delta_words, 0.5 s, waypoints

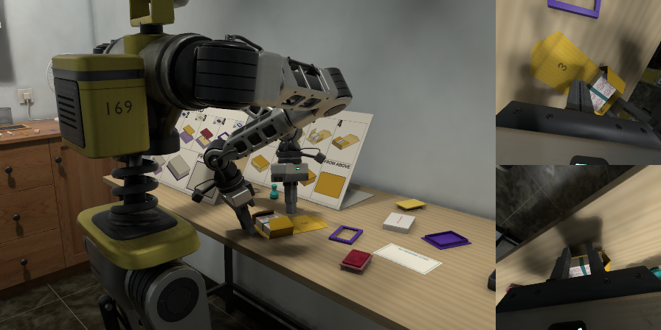R -3 440 991, 32 94 14, -40 0 92, 30. L 112 416 1051, 2 96 -28, -63 -20 -75, 1. Base. Camera 461, 0 27 96, 100 1 0

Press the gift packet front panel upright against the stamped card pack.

R right 0 L left 3 up 8 near 4 tipaway 3 ccw 14 tipleft 9 open 5 B500500500
